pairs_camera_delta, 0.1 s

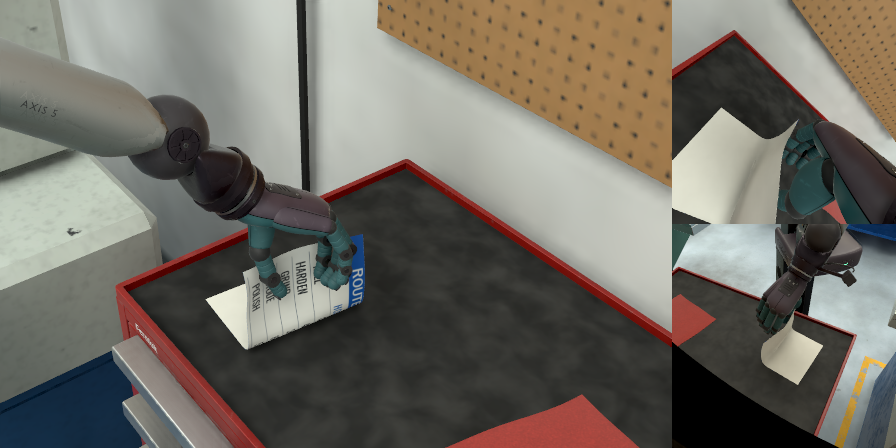R -38 58 979, 11 86 50, 87 -32 36, 36, tips 14 21 124, 21 72 126, 4 72 125, -12 73 122, -28 75 109. Camera 720, 1 -80 -60

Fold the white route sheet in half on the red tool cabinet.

position x=-8 y=+0 z=+14 rotation rx=+0.0 ry=-0.8 rz=-0.5 grip=+1 thumb thumb_x=+0 thumb_y=+0 thumb_z=+0 index index_x=+0 index_y=+0 index_z=+0 middle middle_x=+0 middle_y=+0 middle_z=+0 ring ring_x=+0 ring_y=+0 ring_z=+0 little little_x=+0 little_y=+0 little_z=+0
